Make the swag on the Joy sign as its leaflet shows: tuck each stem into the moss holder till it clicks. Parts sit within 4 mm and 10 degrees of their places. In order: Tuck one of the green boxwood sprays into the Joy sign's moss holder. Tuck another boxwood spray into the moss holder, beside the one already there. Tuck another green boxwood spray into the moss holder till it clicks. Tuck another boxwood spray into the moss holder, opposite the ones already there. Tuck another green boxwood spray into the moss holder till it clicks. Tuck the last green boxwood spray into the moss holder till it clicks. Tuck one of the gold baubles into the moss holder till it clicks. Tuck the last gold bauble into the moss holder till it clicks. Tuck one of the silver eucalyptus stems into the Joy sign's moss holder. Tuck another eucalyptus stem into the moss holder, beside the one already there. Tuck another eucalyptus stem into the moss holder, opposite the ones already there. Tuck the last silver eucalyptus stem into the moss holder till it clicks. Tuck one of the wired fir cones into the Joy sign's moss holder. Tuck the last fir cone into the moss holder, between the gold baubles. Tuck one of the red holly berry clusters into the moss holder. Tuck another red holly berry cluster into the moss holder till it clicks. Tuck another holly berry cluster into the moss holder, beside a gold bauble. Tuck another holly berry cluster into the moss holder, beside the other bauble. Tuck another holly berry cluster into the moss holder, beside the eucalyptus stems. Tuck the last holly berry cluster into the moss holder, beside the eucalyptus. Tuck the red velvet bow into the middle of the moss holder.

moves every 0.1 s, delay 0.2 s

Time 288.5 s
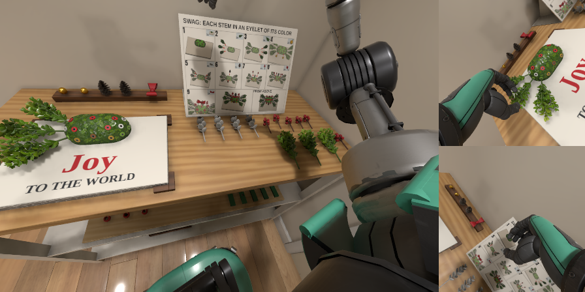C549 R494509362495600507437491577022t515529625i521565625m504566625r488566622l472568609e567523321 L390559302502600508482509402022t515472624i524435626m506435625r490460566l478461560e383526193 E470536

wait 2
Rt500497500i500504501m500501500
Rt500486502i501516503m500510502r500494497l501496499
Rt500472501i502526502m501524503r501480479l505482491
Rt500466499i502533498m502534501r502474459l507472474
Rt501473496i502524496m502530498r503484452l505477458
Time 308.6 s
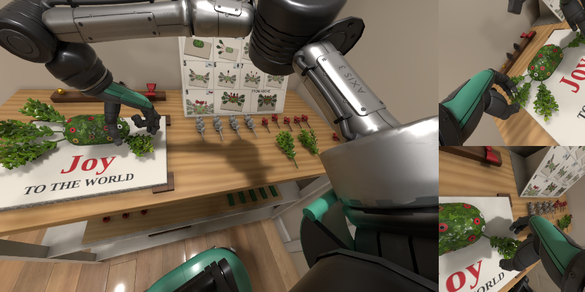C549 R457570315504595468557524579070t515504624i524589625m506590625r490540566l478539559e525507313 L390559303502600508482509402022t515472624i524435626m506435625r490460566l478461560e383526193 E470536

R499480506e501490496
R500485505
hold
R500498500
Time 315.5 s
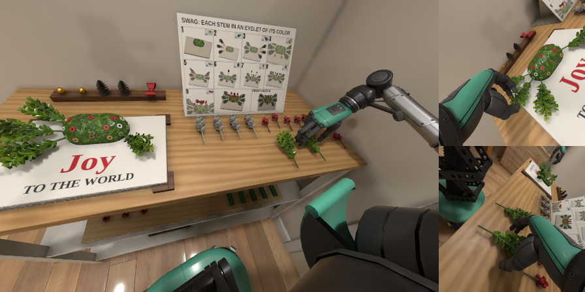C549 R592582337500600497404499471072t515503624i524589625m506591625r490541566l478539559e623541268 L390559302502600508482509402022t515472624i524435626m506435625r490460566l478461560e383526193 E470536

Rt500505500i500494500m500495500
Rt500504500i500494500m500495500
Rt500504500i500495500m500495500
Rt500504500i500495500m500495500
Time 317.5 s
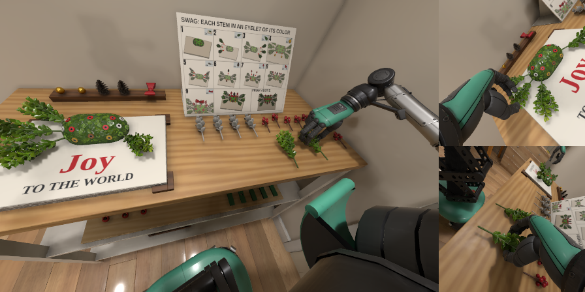C550 R593580336501600496404500472034t515524624i523572625m506575626r490541563l479539557e622541267 L390559302502600508482509402022t515472624i524435626m506435625r490460566l478461560e383526193 E470536

R500480500r500500497l500500498e499500503
R500483500r500500497l500500498e499501503
R500489500e499501503
Rt501511498r500501497l500501498
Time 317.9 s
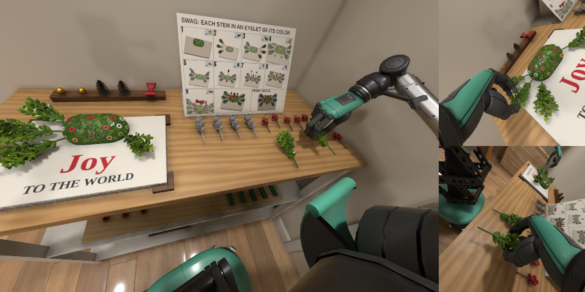C550 R593571336501600496404500472035t515524624i523572625m506574625r490541559l479540554e622541269 L390559302502600508482509402022t515472624i524435626m506435625r490460566l478461560e383526193 E470536

R500499500
hold
Ri500495499r499501499l500501498
hold
hold
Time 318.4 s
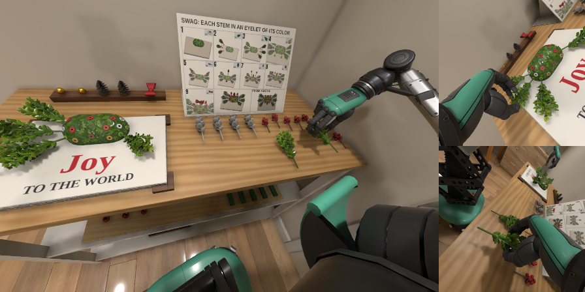C549 R593571336501600496404500471035t515524624i524571625m506574625r490542557l478542551e622541269 L390559302502600508482509402022t515472624i524435626m506435625r490460566l478461560e383526193 E470536

R491494499r500501499
R482488499500502500500
R471483499501506500500
R463481499501511499500
R460481498501515499500t501512498m500492498
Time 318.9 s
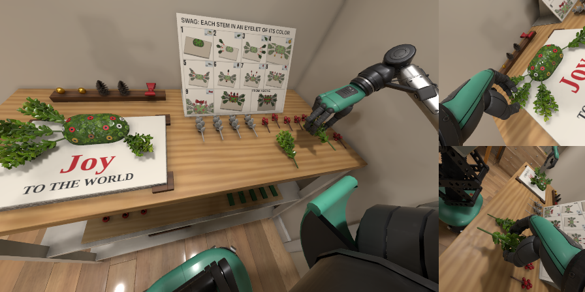C549 R586567336502600496403501475034t515524624i524571625m506574625r490543556l478542551e622540270 L390559302502600508482509402022t515472624i524435626m506435625r490460566l478461560e383526193 E470536

R460482498502518498500t501514497i499494499
R460484497502519498500t501515496m500491497e500504498
R460485498501520498500t501516496i499493498m500490497
R459487498501520498500
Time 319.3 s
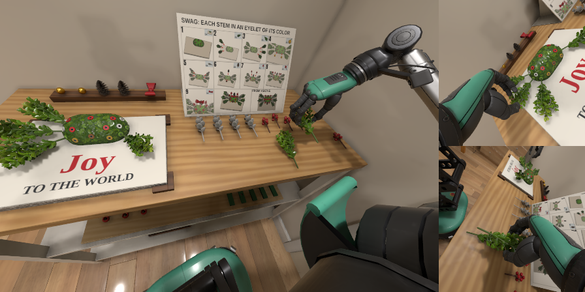C549 R569559335505600498400505499034t515524624i524571625m506575626r490543556l478542551e622540269 L390559302502600508482509402022t515472624i524435626m506435625r490460566l478461560e383526193 E470536

R459489498501519498500
R458491498501519498500
R458492498501519498500
R458494498501519498500
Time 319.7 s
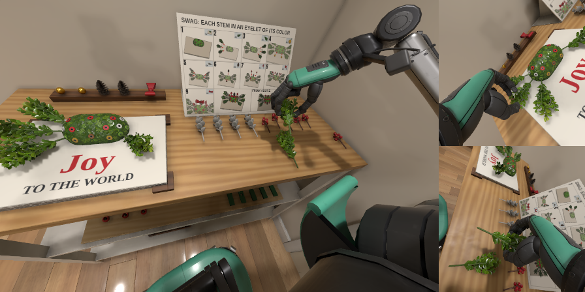C549 R550555334509600498405509531034t515524624i524571625m506575626r490543556l478542551e621538273 L390559302502600508482509402022t515472624i524435626m506435625r490460566l478461560e383526193 E470536

R457496498500520497500
R457498498500520497500
R457499498500519497500
R458501498500519498500
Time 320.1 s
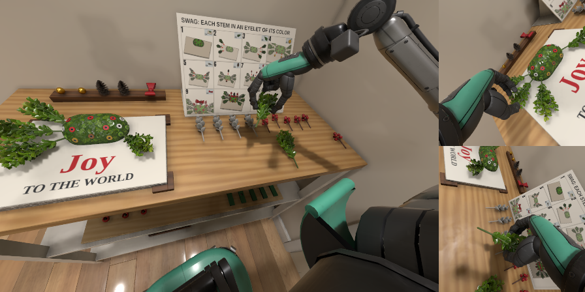C549 R532553333512599496418513556034t515524624i524571625m506575626r490543556l478542551e617532283 L390559302502600508482509402022t515472624i524435626m506435625r490460566l478461560e383526193 E470536

R458502499499520498500
R458505498499520497500
R458506499499519497500e464478536 Le500499500
R458509498499519497500e461478533
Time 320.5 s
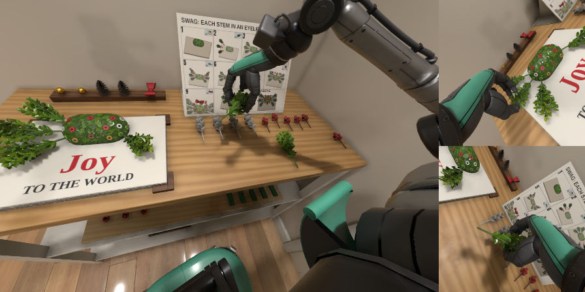C549 R517554332514599492435516574034t515524624i524571625m506575626r490543556l478542551e606524298 L390559302502600508482509402022t515472624i524435626m506435625r490460566l478461560e383526193 E470536

R459510499499520497500e458480531
R460514498499520498500e454485528
R461514499499519498500e453487524
R462517499498519498500e451489521
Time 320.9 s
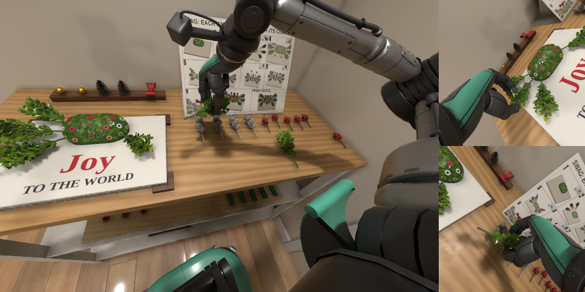C549 R500559332515598486459519589034t515524624i524571625m506575626r490543556l478542551e588516311 L390559302502600508482509402022t515472624i524435626m506435625r490460566l478461560e383526193 E470536

R462519499498519498500e450493517
R461521499498519498500
R460521498499518498500
R461521498499512499500
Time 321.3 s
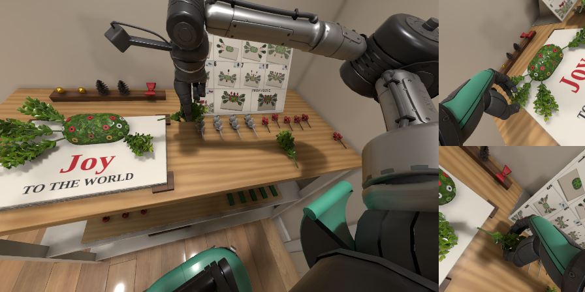C549 R483567331514597479485523596034t515524624i524571625m506575626r490543556l478542551e567513319 L390559302502600508482509402022t515472624i524435626m506435625r490460566l478461560e383526193 E470536

R465518498500506500500
R473513498t502515496i499494499
R482508498500501501500
R491503499t502513497i499495499
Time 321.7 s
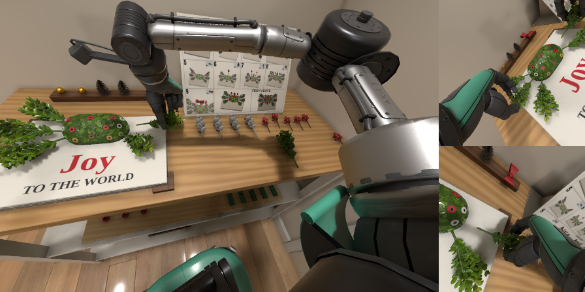C549 R469574330512596476497524597034t515524624i524571625m506575626r490543556l478542551e550515321 L390559302502600508482509402022t515472624i524435626m506435625r490460566l478461560e383526193 E470536

Rt501510498i499496500m500492498
Rt501510498
hold
hold
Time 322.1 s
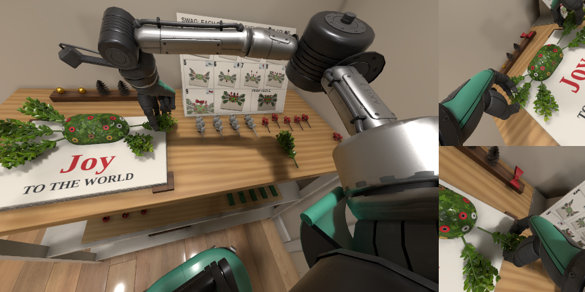C549 R466575329511596476497525597034t516524624i524571625m506575626r490543556l478542551e547516321 L390559302502600508482509402022t515472624i524435626m506435625r490460566l478461560e383526193 E470536

R498501499
R497502498t501511498i499494499m500492498
R497502498
R498501499
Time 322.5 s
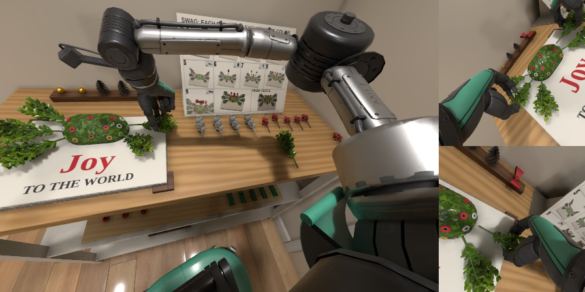C549 R466576329511596476497525597032t516525624i523571625m506573625r490543556l478542551e547516321 L390559302502600508482509402022t515472624i524435626m506435625r490460566l478461560e383526193 E470536

R497500500
R497500500
R497500499
R496501499
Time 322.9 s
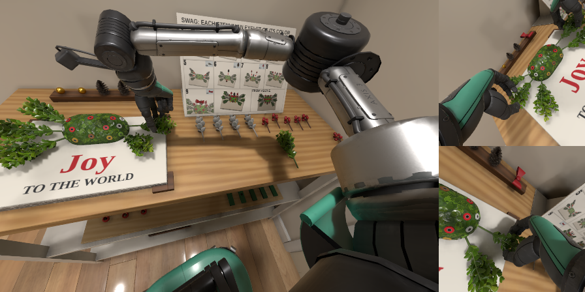C549 R464576329511596476497525597032t516525624i523570625m506572625r490543556l478542551e545516321 L390559302502600508482509402022t515472624i524435626m506435625r490460566l478461560e383526193 E470536

R494501499t500512498e495497499
R492501499t501514497i500494499m500492498
R492500498t502515496m500490497
R493500499t503515496i500495499m500489496
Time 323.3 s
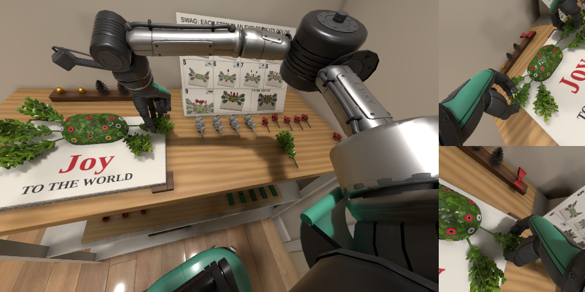C550 R463576329512596476498525597030t514526624i523568625m506573626r490543556l478542551e543515320 L390559302502600508482509402022t515472624i524435626m506435625r490460566l478461560e382526193 E470536

R495501499t503511497i500498499m500490496
R496501499t502511497i499496498m500490496
R497500499t502511497i499496499
hold
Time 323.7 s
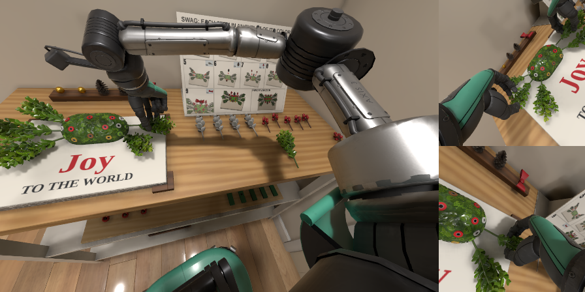C550 R461577328512596476497525597025t515529623i523567624m507571625r490543556l478542551e541516320 L390558302502600508482509402022t515472624i524435626m506435625r490460566l478461560e383526193 E470536

hold
hold
hold
R498500500
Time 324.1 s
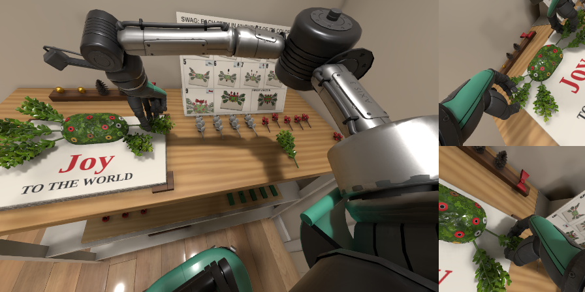C550 R461577328512596476498525597024t515529623i522567625m507571624r490543556l478542551e541516320 L390558302502600508482509402022t515472624i524435626m506435625r490460566l478461560e383526193 E470536

R497500500
hold
hold
Rt500505499i500496499m499495499
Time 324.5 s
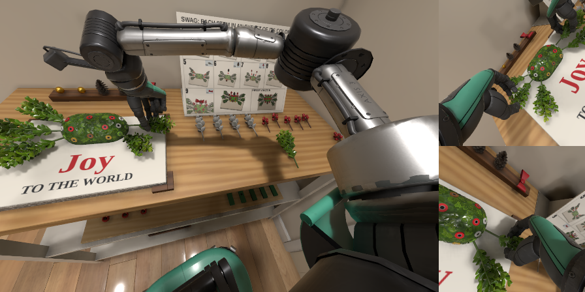C550 R460577328511596476497525597017t516534622i522565624m507567623r490543556l478542551e541516320 L390559302502600508482509402022t515472624i524435626m506435625r490460566l478461560e383526193 E470536

Rt499502500i501497499m499496500
hold
Rt499505499m500497500
Rt499507499i500496500
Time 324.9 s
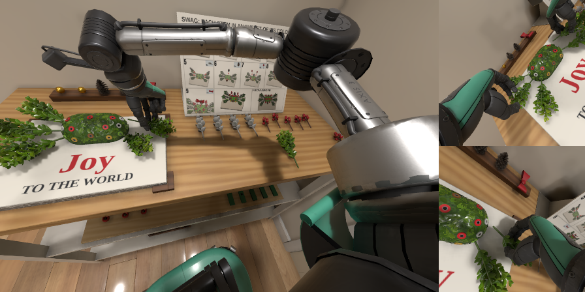C550 R460577328511596476497525597018t516532623i523565624m506565623r490543556l478542551e541516320 L390558302502600508482509402022t515472624i524435626m506435625r490460566l478461560e383526193 E470536

R500500499
R499500499i499495499m500497499
Rt500508498i499494498m500495499
Rt501508498
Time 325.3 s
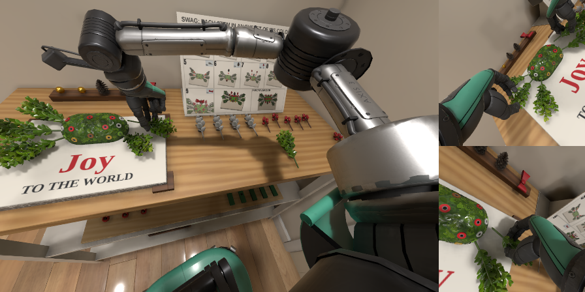C550 R460577328511596476497525597018t515532624i524564625m506565624r490543556l478542551e541516320 L390559302502600508482509402022t515472624i524435626m506435625r490460566l478461560e383526193 E470536

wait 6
Rt501509498m500497500
hold
hold
R505497501501498498500
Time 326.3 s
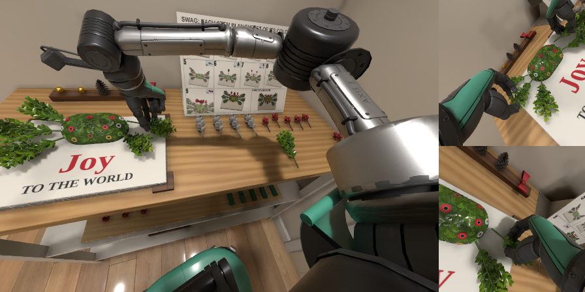C550 R460577328511596476497525597017t515532624i523564625m506564625r490543556l478542551e540516320 L390559302502600508482509402022t515472624i524435626m506435625r490460566l478461560e383526193 E470536

R510494501503495495500
R510495501505492492500
R506498501506490489500t502509497i499493498
R501501501507489488500
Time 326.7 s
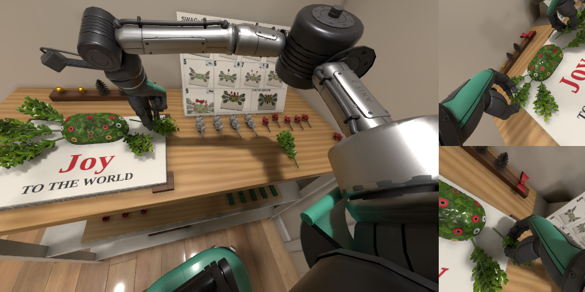C550 R463575329521596482491520598017t515532624i523564625m506564625r490543556l478542551e541514320 L390558302502600508482509402022t515472624i524435626m506435625r490460566l478461560e383526193 E470536

R497502500507490489500
R492504499504493493500
R489504499
R492503499
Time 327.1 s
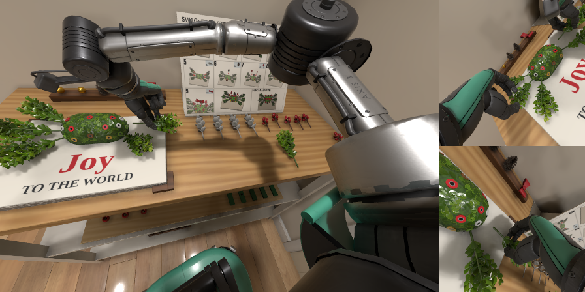C550 R462577329535593492481515597017t516532624i523564625m506564625r490543556l478542551e535513318 L390559302502600508482509402022t515472624i524435626m506435625r490460566l478461560e383526193 E470536

hold
R500500500
hold
hold
R498500499501498496500e491495496
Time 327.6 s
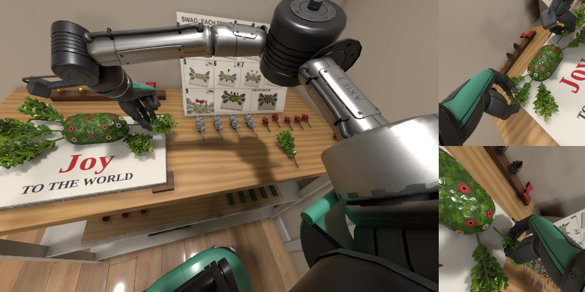C550 R460577329535593492481515597017t516532624i523564625m506564625r490543556l478542551e532514318 L390558302502600508482509402022t515472624i524435626m506435625r490460566l478461560e383526193 E470536

R496501499501496492500
R496500499500497494500
hold
hold
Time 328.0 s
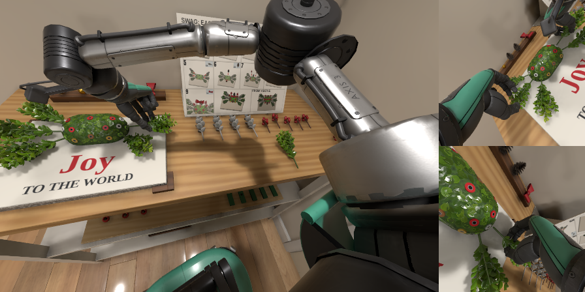C549 R459578329542590494479516596017t516532624i523564625m506564625r490543556l478542551e528513316 L390559302502600508482509402022t515472624i524435626m506435625r490460566l478461560e383526193 E470536

hold
hold
hold
R499499499500500499500
R498499499500500498500
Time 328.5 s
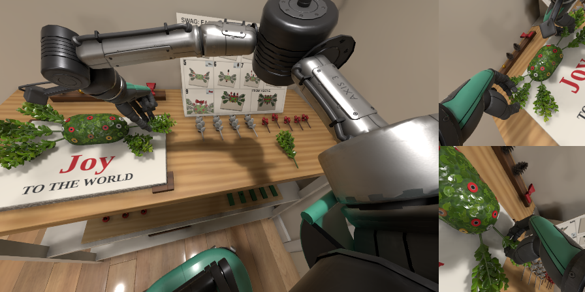C549 R459578329542591494479516596017t516532624i523564625m506564625r490543556l478542551e528513316 L390559302502600508482509402022t515472624i524435626m506435625r490460566l478461560e383526193 E470536

R497500499
R497501499
R497501499
R497500500
